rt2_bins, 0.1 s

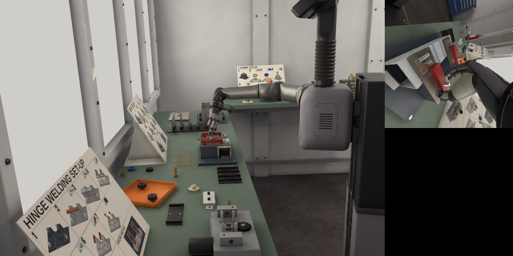R 537 -329 950, 38 13 -92, -28 96 2, 36, tips 13 15 104, 20 63 106, 5 64 105, -8 34 55. Base. Camera 135 1276 1403, 28 -93 -25, -96 -28 -5

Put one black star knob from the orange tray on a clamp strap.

0 129 128 136 125 128 120 141 128 128 128 128 128 128 128 128 128 128 128 128 128 128 128
